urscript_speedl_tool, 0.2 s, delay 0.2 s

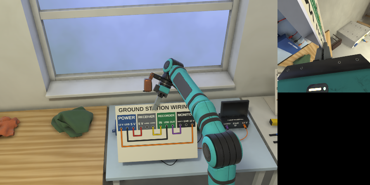R 51 931 1130, -45 77 -46, 5 -49 -87, 3. Camera 1253, -2 59 81, 100 3 0

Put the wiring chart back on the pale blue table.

speedl(in_tool([0.056, -0.087, 0.046, 0.04, -0.03, 0.02]), a=5)
rq_move(255)
